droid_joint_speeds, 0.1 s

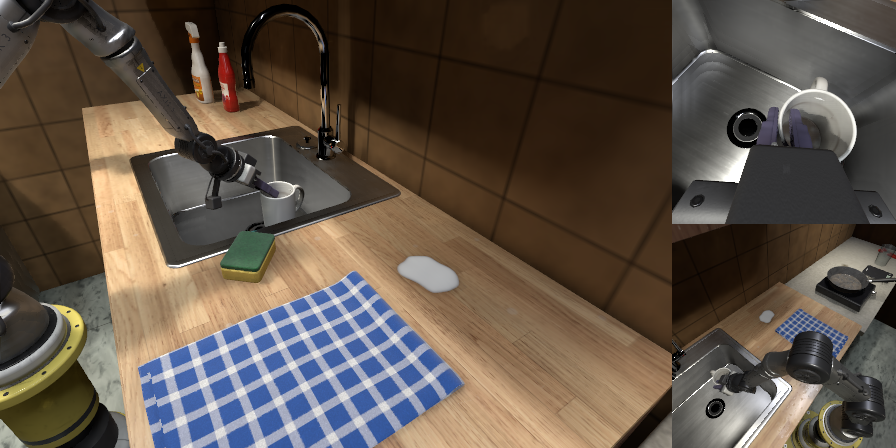R joints -24 18 25 110 0 -18 0, 486 211 895, 65 28 -71, 40 -92 0, 13. Camera 215 -529 1320, 43 71 -56, 85 -52 0

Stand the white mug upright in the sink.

[0.00, 0.12, 0.10, -0.04, 0.01, -0.19, 0.00, 0.90]
